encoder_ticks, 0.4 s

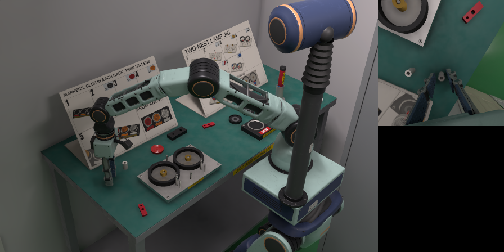R joints -54 52 -16 70 15 60 -4, 466 439 912, -1 0 -100, -64 77 1, 34. Torso joints 372. Base. Camera -610 1094 2055, 58 -56 -60, -69 -72 1
1431,2643,1862,2845,2224,2729,2003,34,372,0,0,2048

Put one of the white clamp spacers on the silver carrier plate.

1430,2639,1862,2854,2224,2719,2001,8,372,0,0,2048
